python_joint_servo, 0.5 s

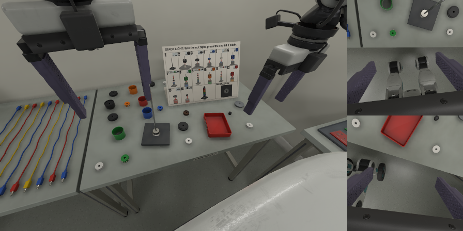R joints 57 91 -29 120 -75 114 -148, 303 -422 231, 0 0 -100, 0 -100 0, 128. L joints 126 9 -92 85 123 -96 77, 391 -18 315, 4 0 -100, -2 -100 0, 123. Torso joints 325. Base. Head -25 46. Camera 143 -35 496, 63 -30 -72, -43 -90 0
right.servo_j([1.001, 1.584, -0.504, 2.087, -1.302, 1.994, -2.576])
right.gripper.move(0.128)
left.servo_j([2.191, 0.158, -1.603, 1.492, 2.139, -1.670, 1.339])
left.gripper.move(0.123)
torso.move(0.325)
base.move(0.000, 0.000, 0.000)
head.move(-0.442, 0.799)

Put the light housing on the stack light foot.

right.servo_j([1.003, 1.582, -0.502, 2.086, -1.301, 1.998, -2.575])
left.servo_j([2.140, 0.272, -1.692, 1.549, 1.912, -1.530, 1.184])
left.gripper.move(0.111)
